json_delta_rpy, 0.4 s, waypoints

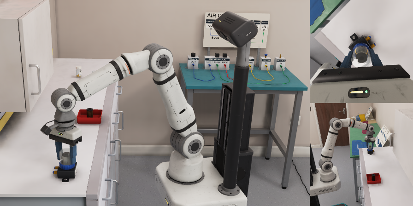R 557 123 65, 0 0 -100, 73 -68 0, 49. Camera 611 1516 825, -24 -90 -37, -97 25 3

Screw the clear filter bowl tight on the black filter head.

{"arm": {"position": {"x": 0.3, "y": -1.1, "z": 0.7}, "rotation": {"roll": 0.0, "pitch": 0.0, "yaw": -20.2}, "grip": 0.33}}
